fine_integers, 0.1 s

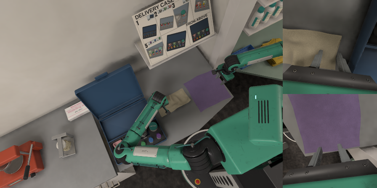R 435 -190 82, 0 14 -99, 100 0 0, 46. L 470 244 14, 2 -1 -100, 0 100 -1, 43. Base. Camera 56 383 1365, 39 -5 -92, -43 -89 -14
43522,-19027,8202,-21521,-21515,-1547,4597,46998,24353,1377,54,31213,-105,4259,0,0,0

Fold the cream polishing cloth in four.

43563,-19020,8180,-21517,-21511,-1539,4597,47022,24287,1052,48,31255,-21,4019,-1,-20,-4
